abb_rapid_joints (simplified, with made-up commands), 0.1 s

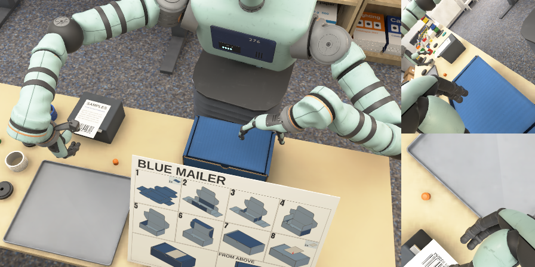R joints 98 66 -69 66 154 -141 75, 559 -333 871, -81 -3 -58, 58 2 -81, 31, tips 13 17 105, 18 60 105, 4 62 106. L joints 65 63 -17 131 133 -102 24, 415 132 909, 0 0 -100, -11 99 0, 81, tips 13 10 103, 18 -89 104, 3 -90 106. Torso joints 106. Base. Camera 954 142 1717, -52 -17 -84, -33 94 2
T_ROB_R: MoveAbsJ [97.9,66.2,-69.3,66.1,154.3,-140.8,75.4], v10, fine, tool0;
T_ROB_R: g_MoveTo 31.4;
T_ROB_R: Set_thumb [12.7,17.2,105.0];
T_ROB_R: Set_index [17.9,60.5,105.4];
T_ROB_R: Set_middle [3.6,62.0,105.6];
T_ROB_L: MoveAbsJ [65.0,63.3,-17.1,130.7,132.9,-101.6,24.2], v10, fine, tool0;
T_ROB_L: g_MoveTo 80.6;
T_ROB_L: Set_thumb [13.0,10.5,103.3];
T_ROB_L: Set_index [17.9,-89.5,104.1];
T_ROB_L: Set_middle [3.1,-89.7,105.6];
Set_torso [106.4];
Set_base [0.0,0.0,0.0];

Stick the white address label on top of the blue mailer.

T_ROB_R: MoveAbsJ [96.8,66.4,-69.5,66.9,154.3,-140.2,75.3], v80, fine, tool0;
T_ROB_R: g_MoveTo 25.7;
T_ROB_R: Set_thumb [12.7,20.3,104.0];
T_ROB_R: Set_index [17.9,56.5,104.4];
T_ROB_R: Set_middle [3.6,59.0,104.6];
T_ROB_L: Set_thumb [12.9,10.6,102.9];
T_ROB_L: Set_index [17.8,-89.6,104.5];
Set_base [0.2,-0.2,0.0];
